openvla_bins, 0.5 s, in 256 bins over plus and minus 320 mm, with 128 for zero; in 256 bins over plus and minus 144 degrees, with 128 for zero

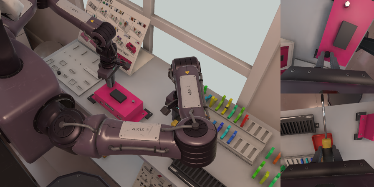R 148 103 1060, 1 63 78, -73 -53 43, 30. L -133 -48 1261, 1 63 78, -48 68 -55, 17. Base. Camera 1038, 0 -63 -77

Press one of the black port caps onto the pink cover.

128 128 128 128 128 128 0 128 126 126 128 128 128 0 128 128 128
